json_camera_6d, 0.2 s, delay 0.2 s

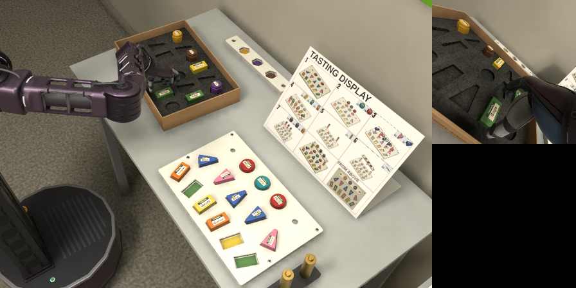R -175 -195 1490, 0 62 78, 88 -37 30, 72, tips 13 -3 105, 20 82 105, 6 81 105, -8 34 55, -18 33 50. Base. Camera 1119, 0 -62 -78
{"arm": {"position": [-0.175, -0.195, 1.490], "rotation": [-0.475, -0.689, 0.547, 0.880, -0.370, 0.299], "gripper": 0.072, "thumb": [0.013, -0.003, 0.105], "index": [0.020, 0.082, 0.105], "middle": [0.006, 0.081, 0.105], "ring": [-0.008, 0.034, 0.055], "little": [-0.018, 0.033, 0.050]}, "base": [0.000, 0.000, 0.000]}

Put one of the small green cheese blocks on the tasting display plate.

{"arm": {"position": [-0.175, -0.179, 1.509], "rotation": [-0.476, -0.689, 0.547, 0.880, -0.370, 0.299], "gripper": 0.064, "thumb": [0.013, 0.001, 0.105], "index": [0.019, 0.079, 0.106], "middle": [0.006, 0.079, 0.105], "ring": [-0.008, 0.034, 0.055], "little": [-0.018, 0.033, 0.049]}, "base": [0.000, 0.000, 0.000]}
